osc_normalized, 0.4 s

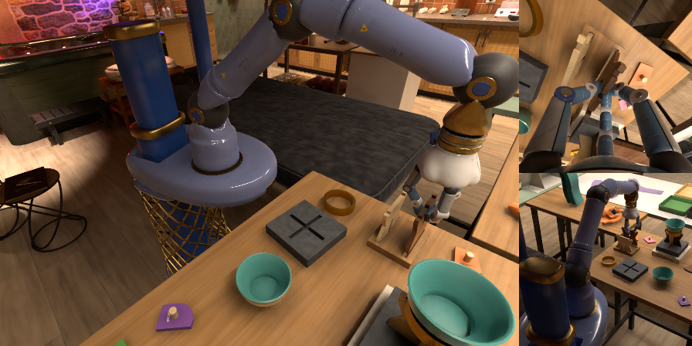R 622 -54 105, 0 0 -100, 97 -25 0, 2, tips 0 -13 146, 5 4 145, -6 4 145. Base. Camera 544 -534 488, -43 69 -59, 87 50 -5

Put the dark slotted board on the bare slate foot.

[-0.008, -0.001, 0.158, 0.000, 0.000, 0.000, 0.96, 0.000, 0.000, 0.000, 0.000, 0.000, 0.000, 0.000, 0.000, 0.000, 0.000, 0.000, 0.000]
